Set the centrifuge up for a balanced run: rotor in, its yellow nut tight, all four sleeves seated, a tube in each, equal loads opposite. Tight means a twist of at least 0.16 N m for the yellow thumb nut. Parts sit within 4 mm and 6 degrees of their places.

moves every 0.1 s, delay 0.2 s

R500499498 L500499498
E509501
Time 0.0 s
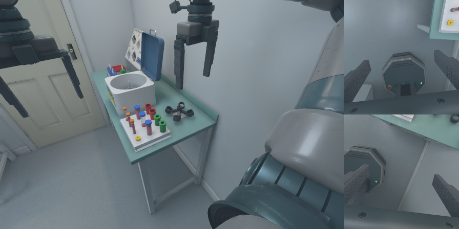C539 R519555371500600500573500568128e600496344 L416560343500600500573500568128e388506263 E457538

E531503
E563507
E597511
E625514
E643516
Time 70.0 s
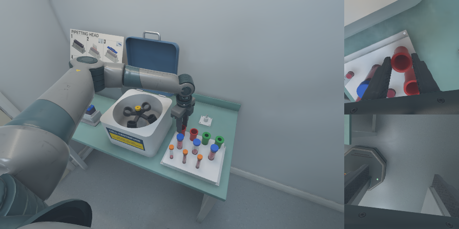C546 R635553278500600500594500465128e647494194 L514650377500600500560500580040e432562363 E521545

L499444499e498468502
L498427499
L497417499
L490411501
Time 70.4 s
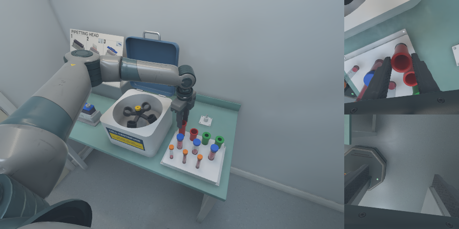C546 R635553278500600500594500465128e647494194 L514638377501600500560499580040e431557363 E521545

L480413504500499501500
L458426510502496505500e477458492
L437443515505492511500e469462489
L419465519507489515500e462472487
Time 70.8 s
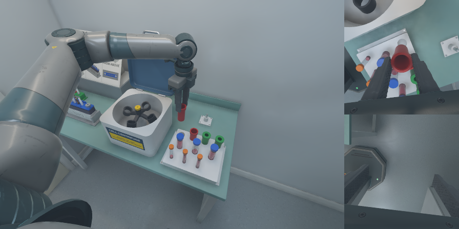C546 R635553278500600500594500465128e647493194 L510610378500600501560499580040e427543362 E521545

L409482521509488516500e456484485
L405494522509487516500e454494484
L404500522509488516500e455498483
L412508520508489515500e462503485
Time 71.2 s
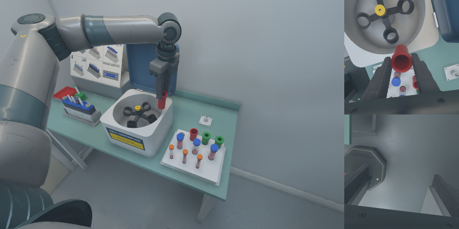C546 R635553279500600500594500465128e647494195 L486600384486599507551501586040e415533359 E521545

L423517518508490515500
L441530514506493513500
L458540510505496510500
L474539506503498507500
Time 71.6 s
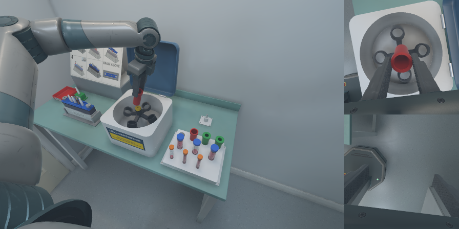C546 R635553279500600500594500465128e647494195 L460602390470594513540500592040e402533353 E521545

L486532503503500505500
L493519501
L497509500501500501500
hold
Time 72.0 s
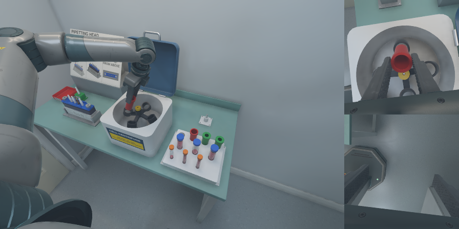C546 R635553279500600500594500465128e647494194 L451614393461591515538500593040e398539352 E521545

L499500499
hold
hold
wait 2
L500499498
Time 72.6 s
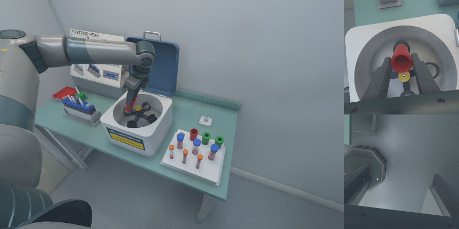C546 R635553279500600500594500465128e647494194 L451616393461591516537500593040e398541353 E521545

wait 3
L498503500
L497506500
L495511501
L493514501501500500500e500503500
L490519503e497507499
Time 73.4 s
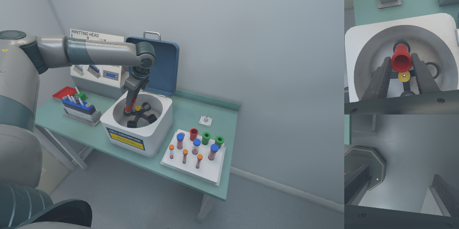C546 R635553279500600500594500465128e647494194 L451617393461591516537500593040e398541353 E521545

L488524503e497509499
L486529504
L486530505
L487527504
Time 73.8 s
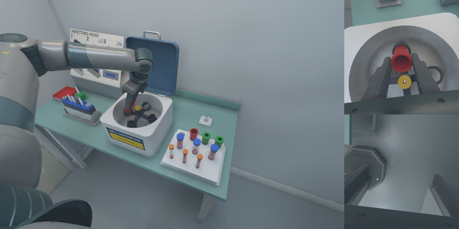C546 R635553279500600500594500465128e647494195 L448623394461591516537500593040e397543352 E521545

L490521503
L493515502
L495510501
L497506500
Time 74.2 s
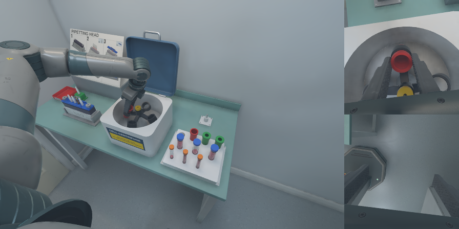C546 R635553279500600500594500465128e647494194 L444631395461591516537500593040e396547351 E521545

hold
hold
hold
L499499499
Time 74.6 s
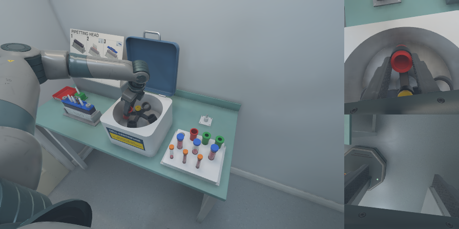C546 R635553279500600500594500465128e647494194 L443634396461591516537499593040e395548351 E521545

hold
L499499499500500500512
hold
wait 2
L502495499
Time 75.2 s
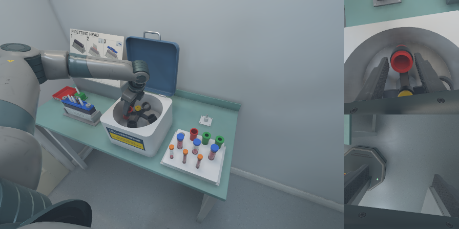C546 R635553279500600500594500465128e647494194 L443634396461591516537499593052e395548351 E521545

L505486497
L514470494
L525451489e514477506
L541445485499500498500e523474510
L559451479497500495500e533476514
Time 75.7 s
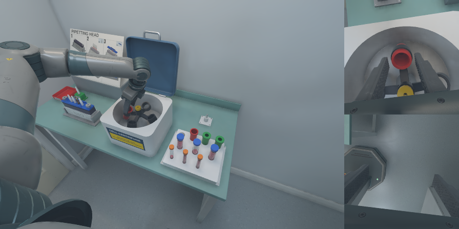C546 R635553279500600500594500465128e647494194 L446629395461591516537499593052e395547351 E521545

L574467476496500491500e542484517
L584484474495500488500e549494519
L588495474494500487500e550499518
L590501473493500486500e552504517
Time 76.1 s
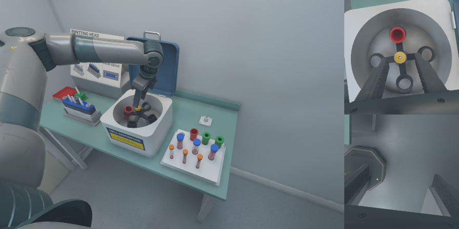C546 R635553279500600500594500465128e647494195 L468614388468594514538499593052e407539357 E521545

L591503473493500486500e553506515
L592503473494500485500
L591507473494500484500
L589513473493500483500
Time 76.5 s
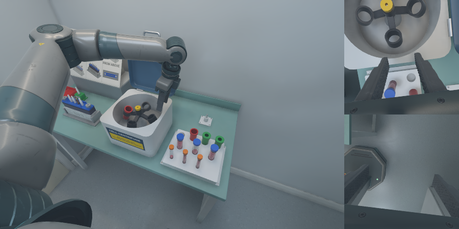C546 R635553279500600500594500465128e647494194 L493614381480598508537500593052e420540361 E521545

L578526476494500485500
L563542481496501489500e540531505
L542556488
L523565493
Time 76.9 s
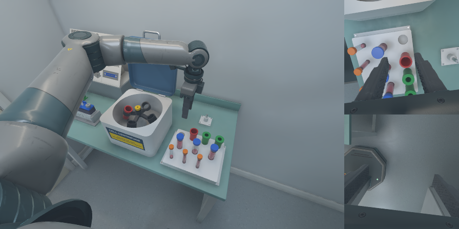C546 R635553279500600500594500465128e647494195 L520619373496600501537501593052e436545364 E521545

L508564497
L500556499
L498543500
L498532499
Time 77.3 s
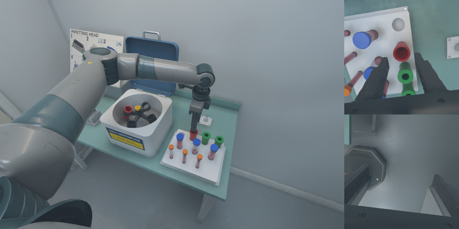C546 R635553278500600500594500465128e647494194 L528639371499600500538501592052e444556364 E521545

L499521499
Le501506499
L499505500
hold
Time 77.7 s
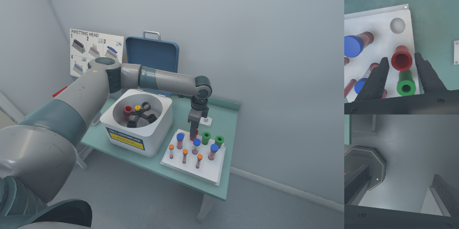C546 R635553278500600500594500465128e647494194 L528649370500600500538500592052e445564364 E521545

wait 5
L498499500
hold
hold
hold
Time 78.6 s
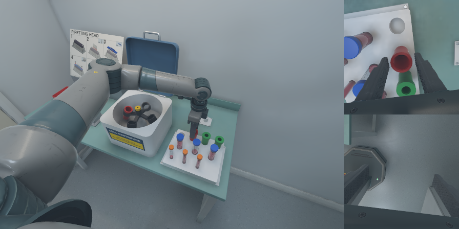C546 R635553278500600500594500465128e647494194 L528650371500600500538500592052e445565363 E521545

L499499499500500500484
hold
hold
hold
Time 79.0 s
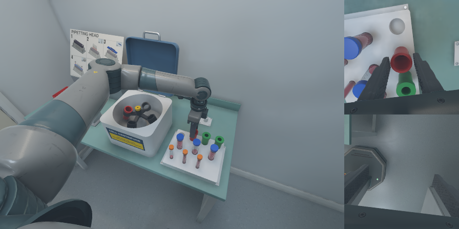C546 R635553278500600500594500465128e647494194 L528650371500600500538500592041e445565364 E521545

L499497499
L499489499500500500494
L499478500
L498461500e497479502
L499446500e496469502
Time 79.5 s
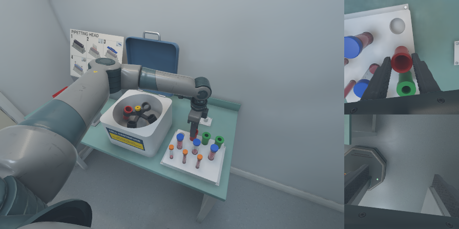C546 R635553278500600500594500465128e647494194 L528649371500600500538500592041e445564363 E521545

Re500499503 L499429499e497459502
L498419499e496453501
L491414501
L482414504499499500500
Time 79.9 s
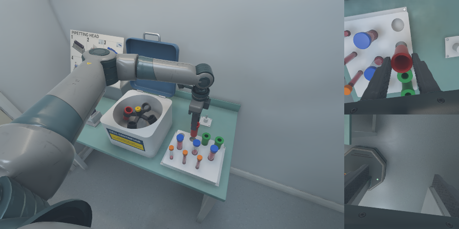C546 R635554278500600500594500465128e647494194 L528633371500600500538500592041e444557364 E521545

L464425508498499496500
L447441512496500492500
L430462517495500489500e416494485
L421480519494500487500
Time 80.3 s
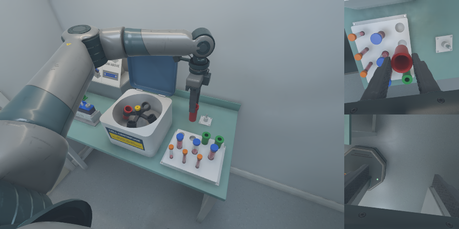C546 R635553278500600500594500465128e646494194 L522606373502600500538499593041e438541364 E521545

L417492520494500487500
L416498520494500487500
L416500521495500488500
L417502520495500488500e429515462
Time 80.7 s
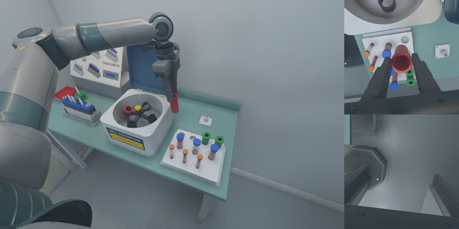C546 R635553278500600500594500465128e647494194 L499599379516598493538500593041e411541358 E521545

L425508518495500488500
L437517514495500488500
L457530509496500490500
L476540504497500492500
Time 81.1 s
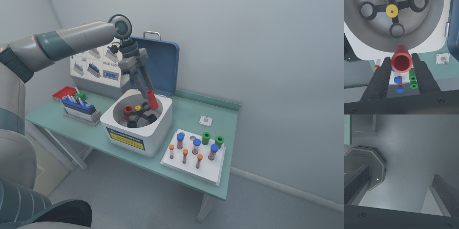C546 R635553279500600500594500465128e647494194 L474601385530595488538500593041e387547346 E521545

L491538501498500495500
L499530499499499496500
L501517498
hold
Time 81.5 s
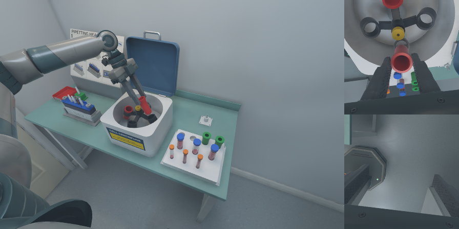C546 R635553279500600500594500465128e648494195 L465612387538591484538501592041e378553340 E521545

L500502498500500500500
hold
hold
hold
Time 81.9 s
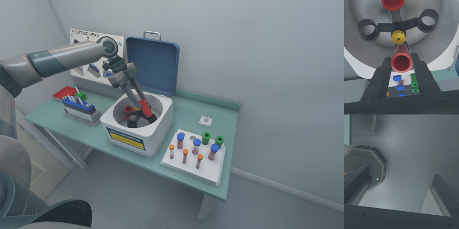C546 R635553279500600500594500465128e647494195 L466615387539591484537500593041e377555339 E521545

hold
hold
L501499498
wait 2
L500499499
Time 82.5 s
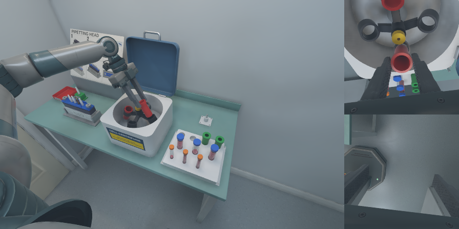C546 R635553279500600500594500465128e647494195 L466615387539591484537500593041e377555339 E521545

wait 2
L501502499
L503505498501499499500
L504510497
L506513496
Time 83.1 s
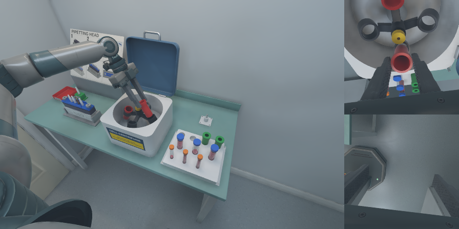C546 R635553279500600500594500465128e647494195 L466615387539591484538500593041e377555339 E521545

L508519495
L511525494
L513529494e508507506
L513530494e510509507
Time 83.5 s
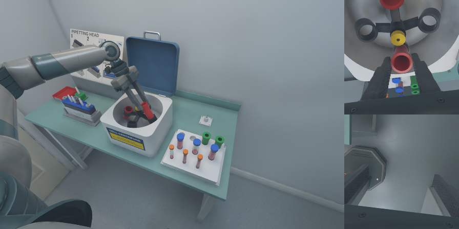C546 R635553279500600500594500465128e647494195 L468620386540591485537499593041e378557339 E521545

L512527494
L509522495
L507516496
L505511497
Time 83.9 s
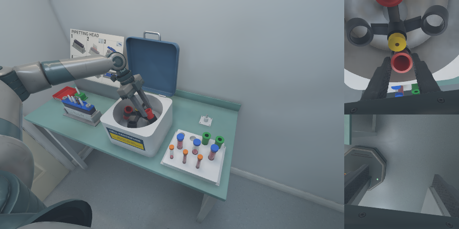C546 R635554279500600500594500465128e647494195 L472629384540591485537500593041e380560341 E521545

hold
hold
hold
hold
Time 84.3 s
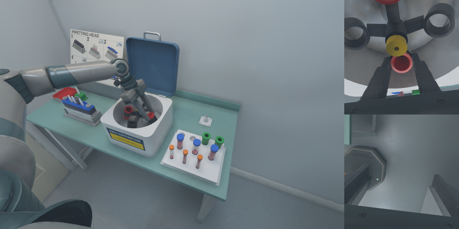C546 R635554279500600500594500465128e648494195 L474634384540591485537499593041e381562341 E521545

L499500499500500500511
hold
hold
L500499499
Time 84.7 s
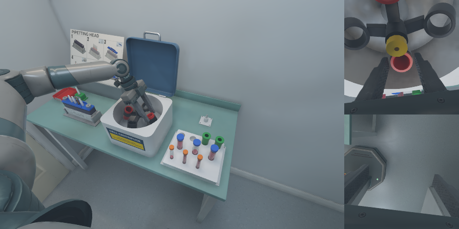C546 R635554279500600500594500465128e648494195 L474634384540591485537499593052e381562341 E521545

L499497499
L496490500
L492479502
L486460505
L486445505501502501500
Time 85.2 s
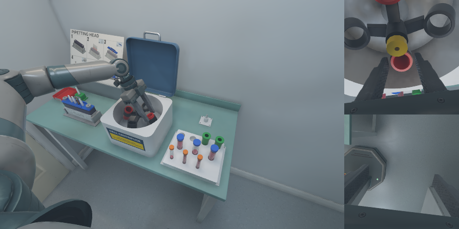C546 R635554279500600500594500465128e647494195 L473633384540591485537499593052e381562341 E521545

L504446500503508503500
L528457492506514506500e526480521
L554476484507520508500e547485534
L570489479509522510500e561487540
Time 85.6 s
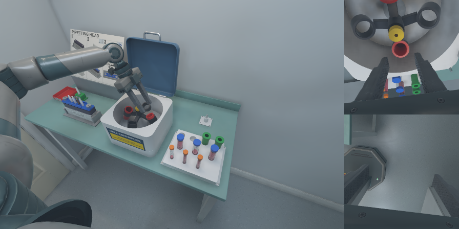C546 R635554279500600500594500465128e648494195 L471618385538591485540498592052e379557340 E521545

L577498477509523510500
L580501475509523510500
L579502475509523509500
L580502475509523509500
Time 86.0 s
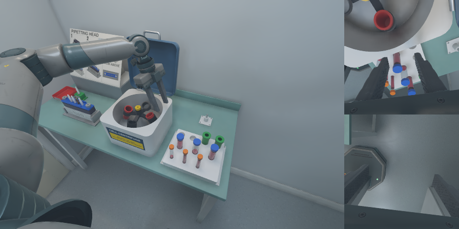C546 R635553279500600500594500465128e647493195 L492614379525596486561496579052e395552351 E521545

L580503476510523509500e594489524
L580505477510524510500
L576511478510524510500
L569520480510523509500
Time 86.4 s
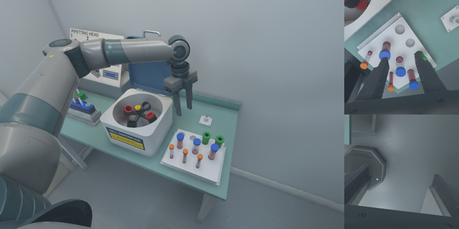C546 R635553278500600500594500465128e647493194 L518615372511599491579496561052e422549362 E521545

L555536483507517506500
L539550487
L522560492e529532497
Re501498503 L509564496
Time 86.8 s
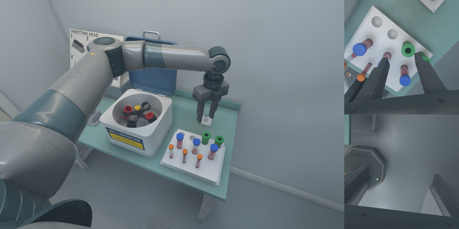C546 R635553278500600500594500465128e646493195 L539622366500600499591500540052e451549364 E521545

L502557499
L499546499
L499534499
L499524499
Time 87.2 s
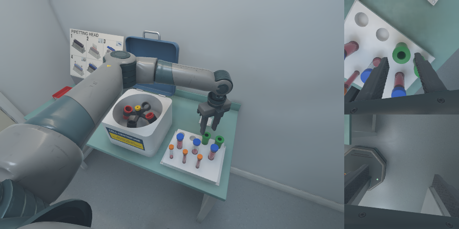C546 R635553279500600500594500465128e647494194 L543642364500600499592501539052e459559363 E521545

hold
L498507499
hold
hold
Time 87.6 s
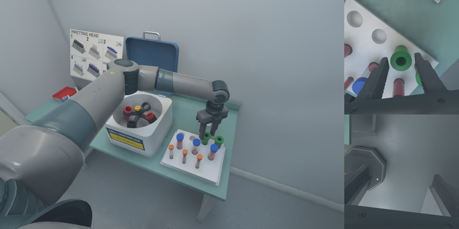C546 R635554278500600500594500465128e647494194 L543650364500600500592500539052e460565363 E521545

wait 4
L498499500
hold
hold
hold
L499499500500500500484
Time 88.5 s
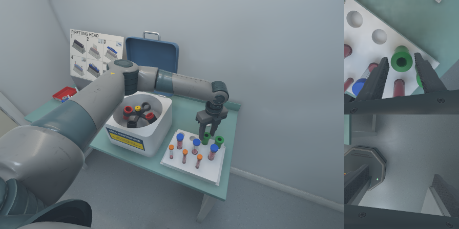C546 R635553278500600500594500465128e647494194 L543650365500600500592500539052e459565363 E521545

hold
hold
hold
L499497499
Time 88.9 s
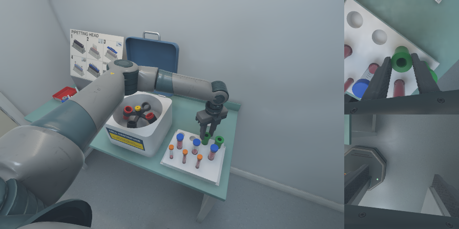C546 R635553278500600500594500465128e647494194 L543650365500600500592500539040e459565363 E521545

L499489499500500500495
L499477499
L498458499
L498441499
L498425500
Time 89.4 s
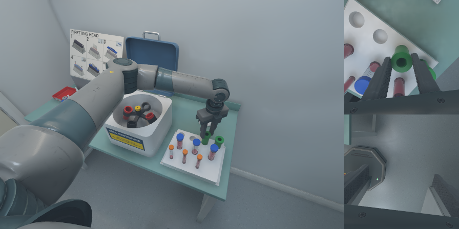C546 R635554278500600500594500465128e647494194 L543647365500600500592500539040e459564363 E521545

L497415500
L490411502e490450501
L478413505500502500500e481451500
L457427509496509500500e463462500
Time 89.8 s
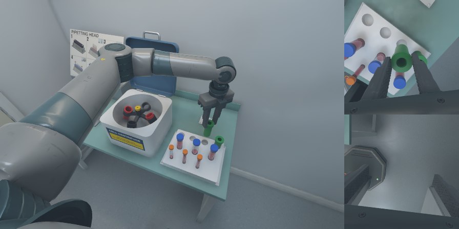C546 R635553278500600500594500465128e647494194 L543624365500600500592500539040e458553364 E521545

L437445513492517500500e446476499
L421467517488522500500
L412484519487525500500
L408495520487525501500
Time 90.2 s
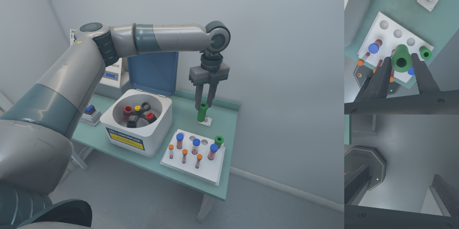C546 R635553279500600500594500465128e646494195 L530601368500600496596501529040e447539364 E521545

L407499520488525501500
L406501520488524501500
L406502520488524501500e444502485
L405502521488524501500e451493484
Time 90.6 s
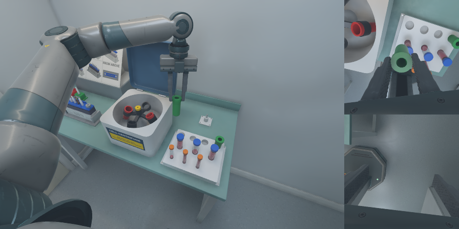C546 R635553278500600500594500465128e647494194 L502599374497598483600503502040e425541362 E521545

L407502521488524501500e457485483
L417508517489522501500e468485486
L431516512489519501500e477491489
L449530505491513501500e487503495
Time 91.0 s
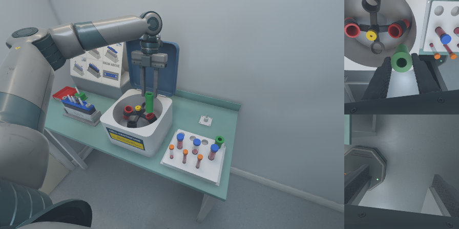C546 R635553278500600500594500465128e647494194 L473600381491595471597502476040e408541357 E521545

L465539499492507502500e494514499
L480539496e498516501
L489531495496501502500e503515503
L496518497
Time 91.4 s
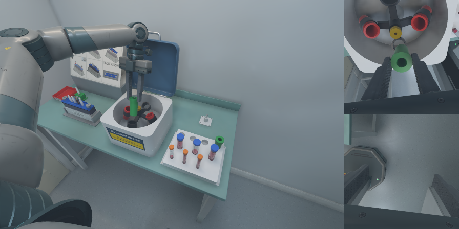C546 R635553279500600500594500465128e647494194 L457609383486592463593499462040e401540354 E521545

hold
hold
L499500499
hold
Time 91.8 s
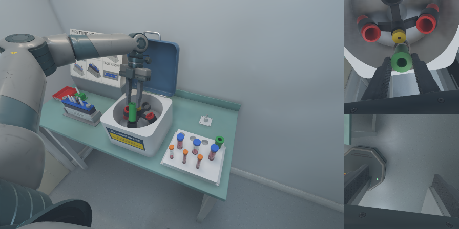C546 R635553278500600500594500465128e647494194 L456615382484591461592500462040e401544354 E521545

hold
L499502497
L499505495
L498509493
L498513492
L496519490
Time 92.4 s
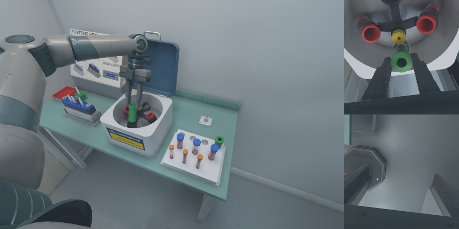C546 R635553278500600500594500465128e647494194 L455616382484591461592500462040e401544354 E521545

L495525488
L494529486
L494530486
L495527487
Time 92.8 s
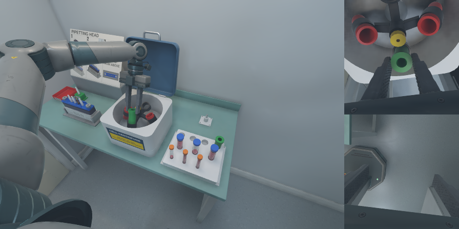C546 R635553279500600500594500465128e647494194 L454623379484591461592500462040e399547353 E521545

L496522489
L497516492
L497511494
L498506496
